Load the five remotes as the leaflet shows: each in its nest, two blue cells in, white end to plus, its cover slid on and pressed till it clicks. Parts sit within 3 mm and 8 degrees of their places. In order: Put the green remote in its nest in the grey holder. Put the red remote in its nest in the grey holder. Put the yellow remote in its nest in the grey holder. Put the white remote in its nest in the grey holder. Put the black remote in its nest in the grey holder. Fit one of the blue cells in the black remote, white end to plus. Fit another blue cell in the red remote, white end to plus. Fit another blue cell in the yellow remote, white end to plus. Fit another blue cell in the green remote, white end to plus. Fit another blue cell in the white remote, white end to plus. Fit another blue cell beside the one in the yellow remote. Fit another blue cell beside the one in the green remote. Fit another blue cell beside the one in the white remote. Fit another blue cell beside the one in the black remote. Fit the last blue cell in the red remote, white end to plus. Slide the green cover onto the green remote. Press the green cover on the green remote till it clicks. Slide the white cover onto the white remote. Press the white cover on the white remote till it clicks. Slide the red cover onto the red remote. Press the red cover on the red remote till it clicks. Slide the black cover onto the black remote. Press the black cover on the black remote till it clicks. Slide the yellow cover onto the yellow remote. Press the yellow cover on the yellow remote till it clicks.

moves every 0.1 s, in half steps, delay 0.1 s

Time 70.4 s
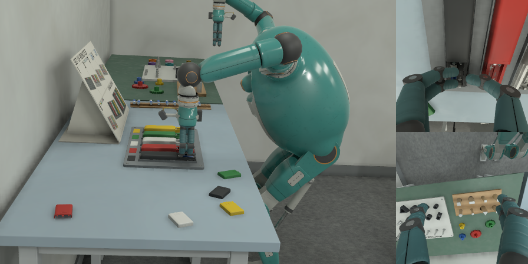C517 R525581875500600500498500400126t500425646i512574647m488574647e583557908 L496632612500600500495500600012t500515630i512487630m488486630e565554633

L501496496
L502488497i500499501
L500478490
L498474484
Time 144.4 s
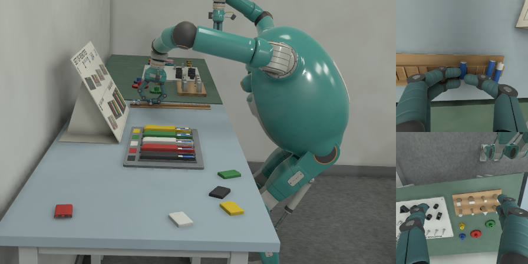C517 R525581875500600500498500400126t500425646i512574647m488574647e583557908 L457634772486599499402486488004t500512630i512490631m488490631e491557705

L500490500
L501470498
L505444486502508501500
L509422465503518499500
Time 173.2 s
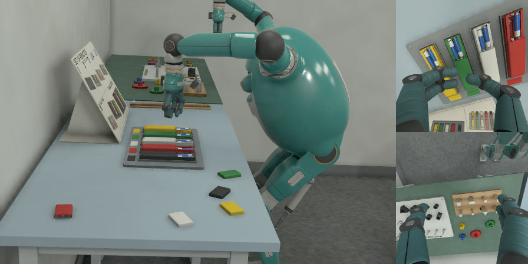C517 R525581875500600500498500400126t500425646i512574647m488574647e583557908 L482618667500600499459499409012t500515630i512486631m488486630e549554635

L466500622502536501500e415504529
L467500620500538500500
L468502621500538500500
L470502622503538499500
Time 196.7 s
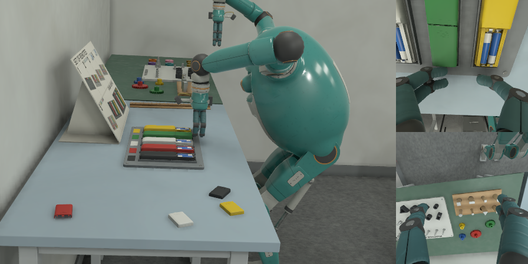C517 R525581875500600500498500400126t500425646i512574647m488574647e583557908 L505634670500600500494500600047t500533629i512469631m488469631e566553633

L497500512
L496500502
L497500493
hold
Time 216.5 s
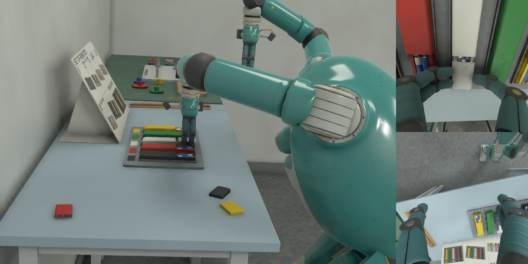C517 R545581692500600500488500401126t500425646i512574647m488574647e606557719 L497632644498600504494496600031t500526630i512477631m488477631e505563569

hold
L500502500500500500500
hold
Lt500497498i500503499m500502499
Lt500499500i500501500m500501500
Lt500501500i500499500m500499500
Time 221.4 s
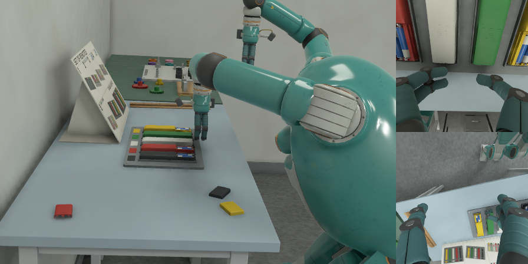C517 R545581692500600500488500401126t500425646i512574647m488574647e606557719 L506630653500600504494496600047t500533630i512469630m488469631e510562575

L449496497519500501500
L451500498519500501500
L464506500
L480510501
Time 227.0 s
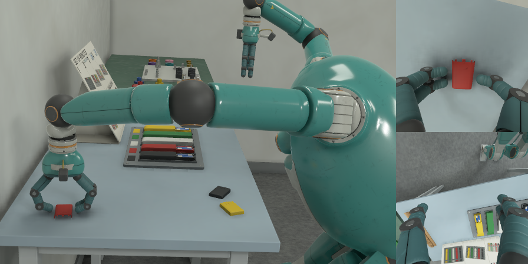C517 R545581692500600500488500401126t500425646i512574647m488574647e606557719 L430637519500600500402500481044t500531630i512471631m488470631e498564492

Lt500494500i500505500m500505500
Li500505500m500506500
Li500505500m500505500
Lt500502500i500501500m500506500
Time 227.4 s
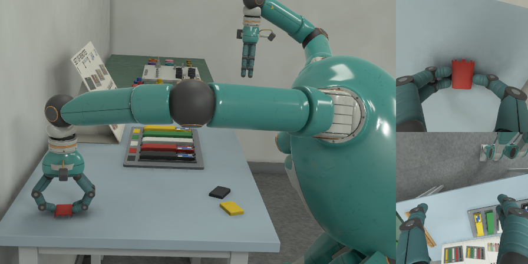C517 R545581692500600500488500401126t500425646i512574647m488574647e606557719 L430637519500600500402500481033t500526630i512476631m488476631e498564492

Lt500501499i500501499m500501499
Lt500498498i500502499m500501499
hold
Lt500496499i500503499m500503499
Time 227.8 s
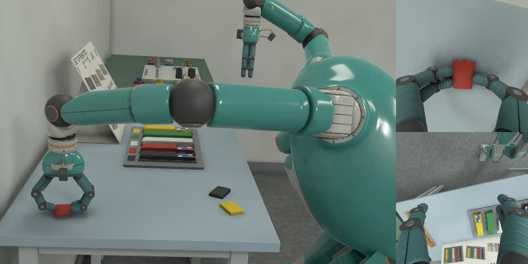C517 R545581692500600500488500401126t500425646i512574647m488574647e606557719 L430637519500600500402500481032t500526629i512478630m488478631e498564492

Li500504499m500504499
Lt500496499
hold
Lt500495498
L500490500
L500472500
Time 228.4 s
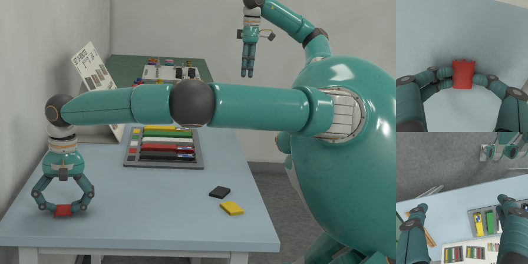C517 R545581692500600500488500401126t500425646i512574647m488574647e606557719 L430637519500600500402500481031t500526630i512478630m488478631e499564492

L503444507501508503500
L508416517501518503500
L523416540499528502500
L544444574500534500500
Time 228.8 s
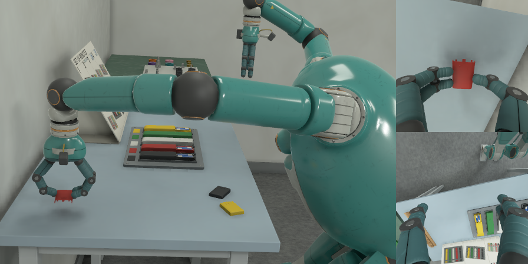C517 R545581692500600500488500401126t500425646i512574647m488574647e606557719 L431623521499600500400499490031t500526630i512478630m488478631e500556491

L560474594500538500500e508468503
L564490602499542502500
L568498607501544503500
L568500607502546501500
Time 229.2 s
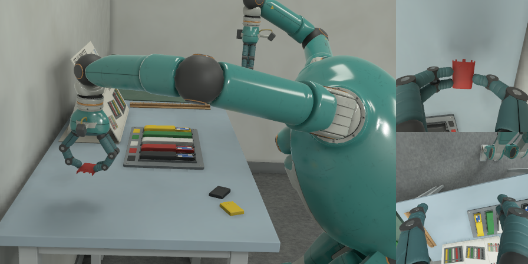C517 R545581692500600500488500401126t500425646i512574647m488574647e606557719 L444618542497600500402497520031t500526630i512478630m488478631e501551493

L569500605502548501500
L568502607502550501500
L566500605502550501500e486490549
L566500603503550502500e486492553
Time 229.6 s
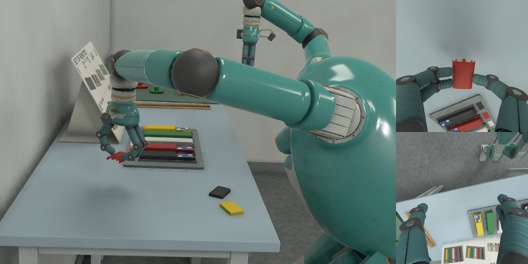C517 R545581692500600500488500401126t500425646i512574647m488574647e606557719 L459618565496600502416496554031t500526630i512478630m488478631e498550501

L567500601503550502500e486496556
L566500603503550499500e488496564
L564498604503550499500
L566498605502548501500
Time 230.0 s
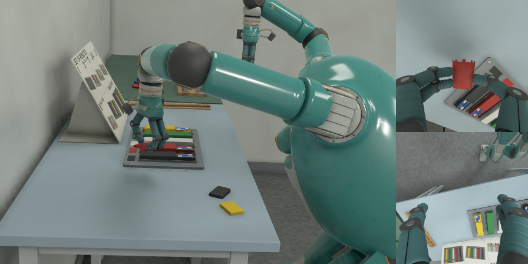C517 R545581692500600500488500401126t500425646i512574647m488574647e606557719 L474618588496600505442494581031t500526630i512478630m488478631e496549516

L566496605503546502500
L563498603504542501500
L561502599503540499500
L561508599503536499500
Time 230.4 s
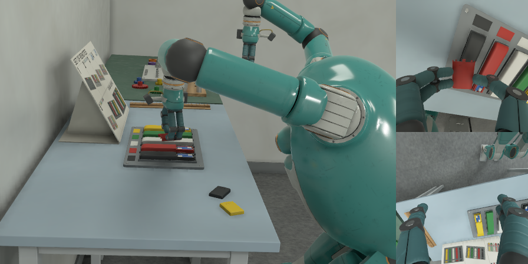C517 R545581692500600500488500401126t500425646i512574647m488574647e606557719 L488617610498600508473492596031t500526630i512478630m488478631e495550534

L552522584503530499500
L536544554502522501500
L518550527502514501500
L506542509e499518509
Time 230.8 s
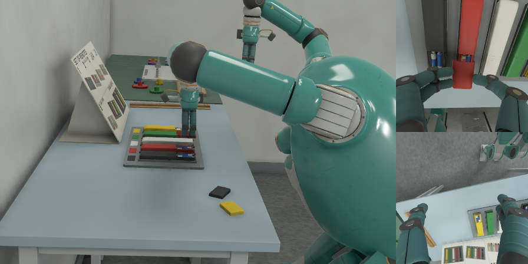C517 R545581693500600500488500401126t500425646i512574647m488574647e606557719 L498624626499600509493491599031t500526630i512478630m488478631e497556547

L500526500e499508502
L500510500
hold
hold
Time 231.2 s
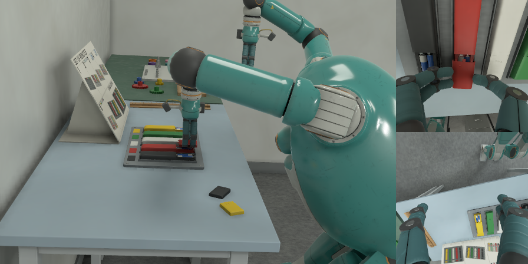C517 R545581692500600500488500401126t500425646i512574647m488574647e606557719 L498628626499600509494491599031t500526630i512478630m488478631e496557547

hold
L498508499501502498500
L498516499
L498514499
L500508500
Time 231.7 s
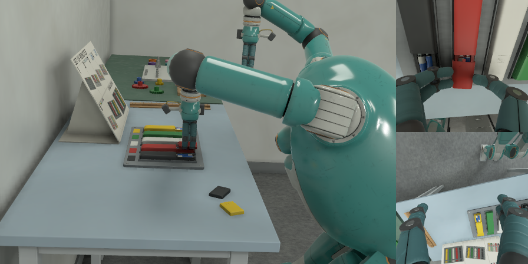C517 R545581692500600500488500401126t500425646i512574647m488574647e606557719 L498631626500600510495490599031t500526630i512478630m488478631e496558547

L502504501
hold
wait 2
L499502502
L499502504
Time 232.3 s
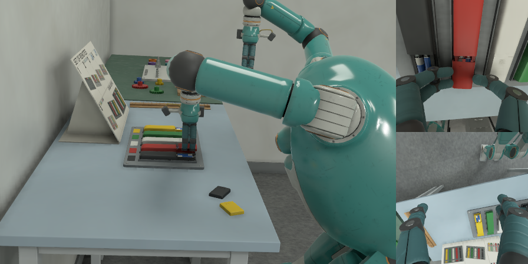C517 R545581692500600500488500401126t500425646i512574647m488574647e606557719 L498631626500600510495490599031t500526630i512478630m488478631e496559547

hold
L501500503496500499500
L501502503491500499500
L501504503490500500500
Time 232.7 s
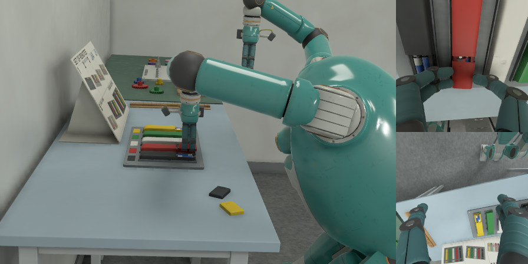C517 R545581692500600500488500401126t500425646i512574647m488574647e606557719 L498632627501600507495493600031t500526630i512478630m488478631e497559550

L501502503490500500500
hold
hold
hold
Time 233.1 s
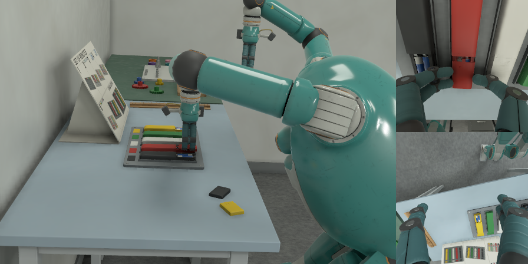C517 R545581692500600500488500401126t500425646i512574647m488574647e606557719 L498632627500600502495498600031t500526630i512478631m488478631e498559553

L500500500t500498499i500502499m500502499
Lt500499500i500501500m500501500
Lt500502500i500498500m500498500
Lt500503500i500497500m500497500
Lt500505500i500495500m500494500
Lt500506500i500492500m500492500
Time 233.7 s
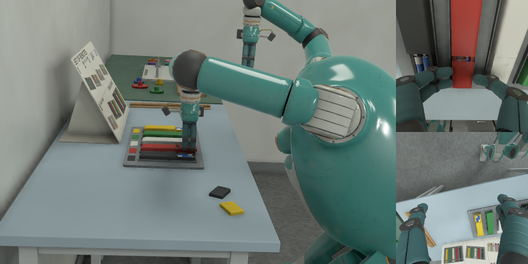C517 R545581692500600500488500401126t500425646i512574647m488574647e606557719 L498632627500600502495498600035t500528630i512476631m488476631e498559553

Lt500504500
hold
hold
hold
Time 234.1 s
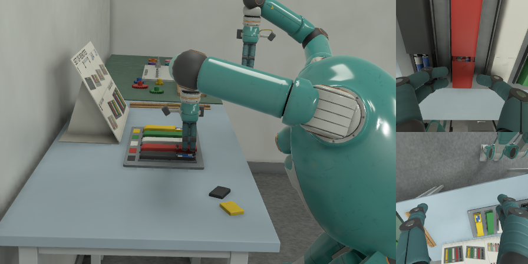C517 R545581692500600500488500401126t500425646i512574647m488574647e606557719 L498632627500600502495498600047t500533630i512469631m488469631e498559553

L518500502
L538500504498500499500
L552500506497500501500
L552502509
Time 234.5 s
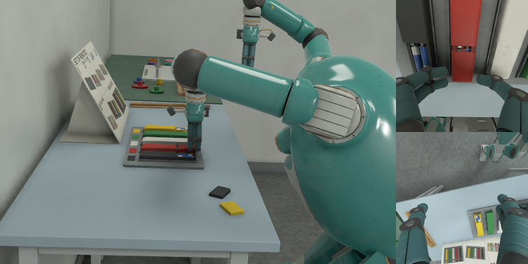C517 R545581692500600500488500401126t500425646i512574647m488574647e606557719 L505632628500600501495499600048t500533630i512468631m488469631e499558554

L539504524
L523508540498500499500
L504508537
L490506525
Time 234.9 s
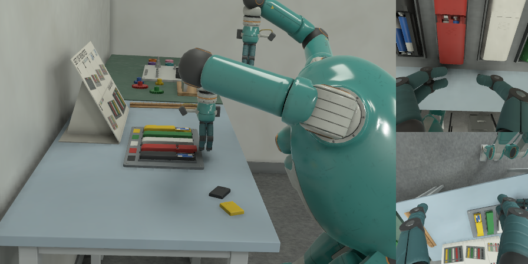C517 R545581693500600500488500401126t500425646i512574647m488574647e606557719 L510634635501600500495500600048t500533630i512468631m488469631e502559562

L485502512
L491500503
L493500500
L494500498499500502500
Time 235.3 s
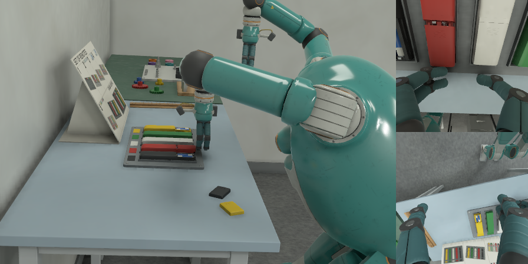C517 R545581692500600500488500401126t500425646i512574647m488574647e606557719 L508634636501600500495500600048t500533630i512468631m488469631e502560563

L497500493
L498500489
L499500487
L501500488
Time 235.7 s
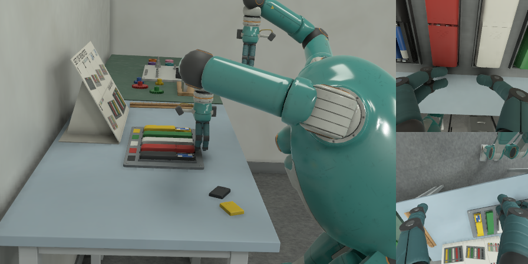C517 R545581692500600500488500401126t500425646i512574647m488574647e606557719 L507634634500600500495500600048t500533630i512468631m488469631e501560561

L499500497
L497500508
L498500513
L497500515
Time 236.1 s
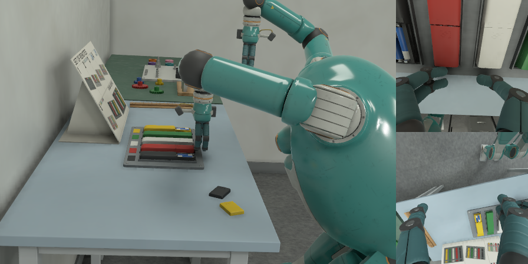C517 R545581692500600500488500401126t500425646i512574647m488574647e606557719 L507634635500600500495500600048t500533630i512468631m488469631e501560561

L497498515
L497498512
L498500503
L496502495
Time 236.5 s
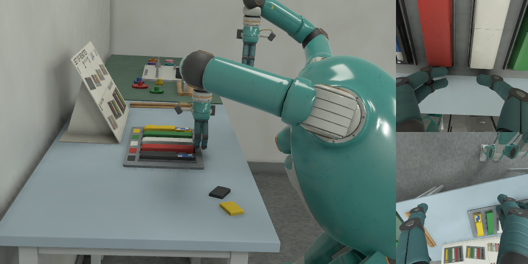C517 R545581692500600500488500401126t500425646i512574647m488574647e606557719 L507634637500600499495501600048t500533630i512468631m488469631e503561564

hold
hold
hold
L503498495
L507496493
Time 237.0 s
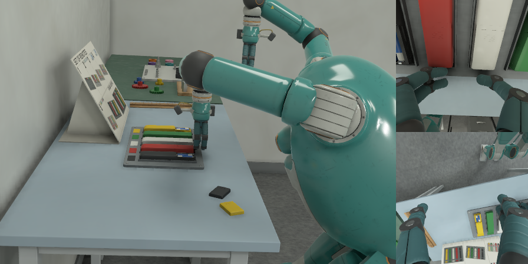C517 R545581692500600500488500401126t500425646i512574647m488574647e606557719 L506634636500600500495500600047t500533630i512469631m488469631e502560563

L506486495504500501500
L501476498510500500500
L479478498514500500500
L458486498516500501500
